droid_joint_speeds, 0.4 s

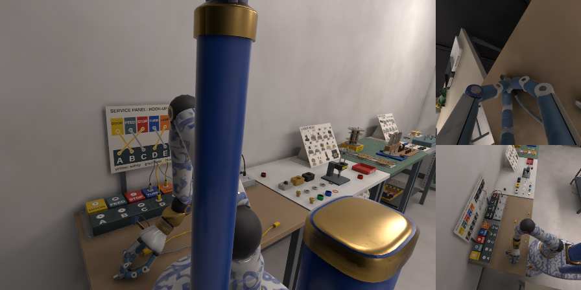R joints 3 45 -3 134 80 54 0, 346 166 22, -7 79 -61, 5 -61 -79, 8, tips 0 -8 145, 13 5 146, -13 5 146. Torso joints 577. Base. Camera -248 292 611, 76 -57 -30, -58 -81 6

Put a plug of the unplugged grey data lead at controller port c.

[-0.40, -0.55, -0.23, -0.15, -0.56, -0.33, 1.05, 1.00, 0.000, 0.000, 0.000, -0.002, 0.003, -0.001, 0.000, 0.000, 0.000, 0.000, 0.000, 0.000, 0.000]
